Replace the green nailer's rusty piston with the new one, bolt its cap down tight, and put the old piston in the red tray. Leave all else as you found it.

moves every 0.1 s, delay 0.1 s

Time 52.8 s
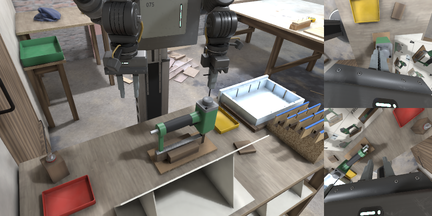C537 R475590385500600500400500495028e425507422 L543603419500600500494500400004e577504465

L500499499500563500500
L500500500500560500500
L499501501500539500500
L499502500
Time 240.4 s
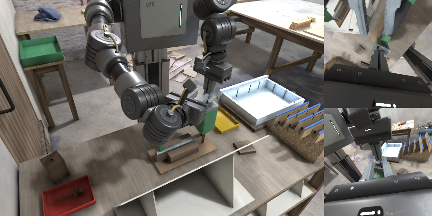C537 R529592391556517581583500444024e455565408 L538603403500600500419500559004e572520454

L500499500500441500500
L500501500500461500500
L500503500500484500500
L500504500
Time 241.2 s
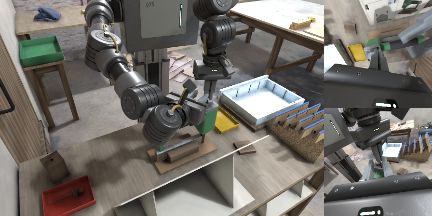C537 R529592391556517581583500444024e455565408 L538604403501600499400501495004e572522453

L499501501501524501500
L499501501501547501500e496489504
L499501501500561500500
L499501502500561500500
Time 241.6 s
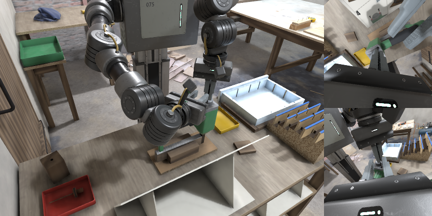C537 R529592391556517581583500444024e455565408 L537604403500600499411500545004e572519455

L499501502500562499500
L500501501501561499500e490486506
L500501501501561500500
L500501502500560500500
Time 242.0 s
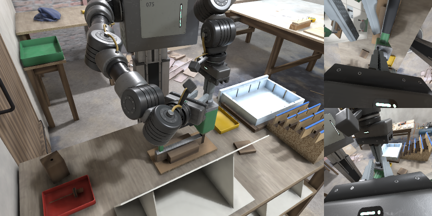C537 R529592391556517581583500444024e455565408 L537604404500600500476500597004e568514457

L500501502500560500500e497495503
L500501502500560499500e498498501
L500501501501560500500e499501500
L501501501500561500500e501501499
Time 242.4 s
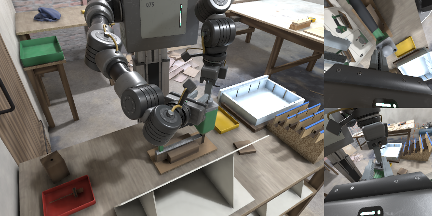C537 R529592391556517581583500444024e455565408 L537604404500600500556500583004e568512458

L501501501500561500500e501501500
L501501501500561500500e501500500
L501500501500560500500e500500500
L501500501500560500500e501501499
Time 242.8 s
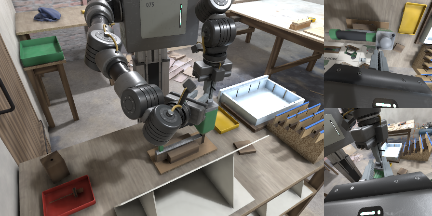C537 R529592391556517581583500444024e455565408 L538605404500600500599500512004e568512458

L501501501500561500500e501502499
L501501500500561500500e500501499
L501501500501561500500e499501499
L501501500501561500500e499501499
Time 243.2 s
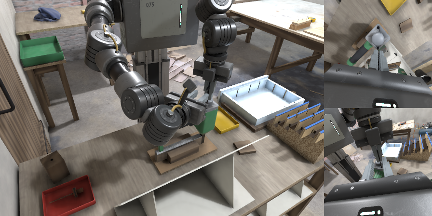C537 R529592391556517581583500444024e455565408 L538605404500600500574500433004e568512458

L501501500500560500500e499501499
L501501500500560500500e500502499
L501501499500560500500e500503499
L500501499500559500500e498501499
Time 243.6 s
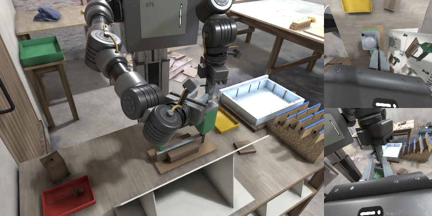C537 R529592391556517581583500444024e455565408 L538605404500600500499500400004e568512458

L500501499500549500500
L500500500500536500500
L500498500500520500500
L500495500500504499500
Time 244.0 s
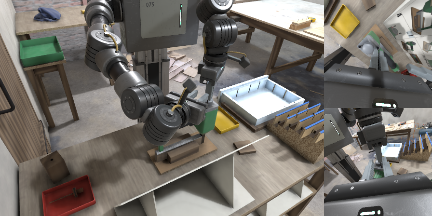C537 R529592391556517581583500444024e455565408 L538605403500600500449500414004e567511458

L500494500500477500500
L500495501500452500500
L500499502500439500500
L501500501500437500500
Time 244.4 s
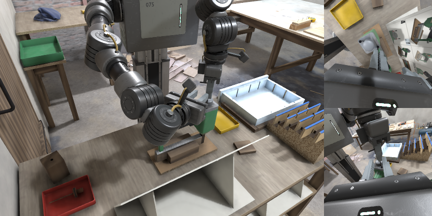C537 R529592391556517581583500444024e455565408 L538603404500600500499500400004e569513457

L500500501500437500500
L500500502500436500500
L499500501500436500500e505511495
L499500501500436500500
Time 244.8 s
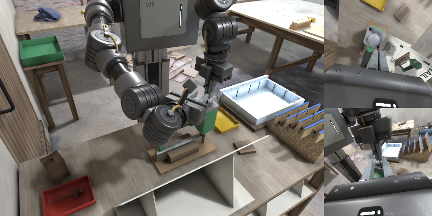C537 R529592391556517581583500444024e455565408 L538603404500600500578500437004e573518455

L499500501500438500500e500505497
L499500501500438500500e499500500
L499500500500437500500e498498501
L499500501500436500500e498499500
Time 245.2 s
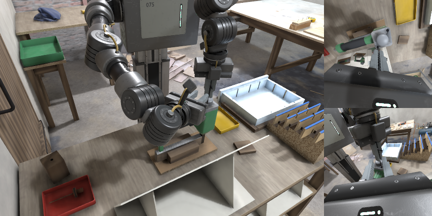C537 R529592391556517581583500444024e455565408 L538603404500600500598500520004e573520455

L499499500500437500500e498499500
L499500499500436500500e498499500
L500500499500436500500e498499500
L500500499500436500500e499501499
